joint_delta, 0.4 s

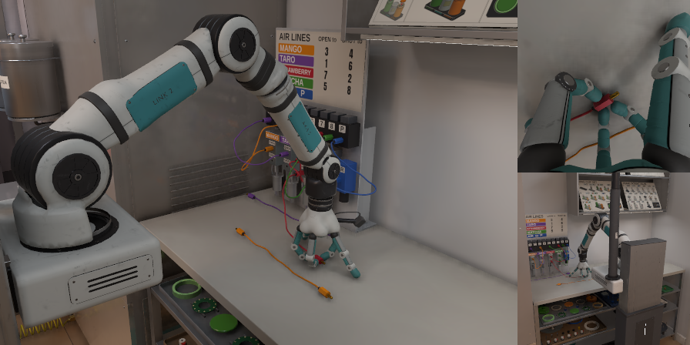R joints -6 56 86 0 39 -167, 649 57 1, -1 -1 -100, -99 13 1, 20, tips 0 -18 132, 109 -35 133, 11 15 133, -10 14 133, -113 -36 129. Torso joints 764. Base. Camera -85 -710 594, 55 77 -32, 81 -58 0

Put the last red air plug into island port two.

R500500500500500500480t500509495i503499497m494492496r506492495l501500501 B500500500
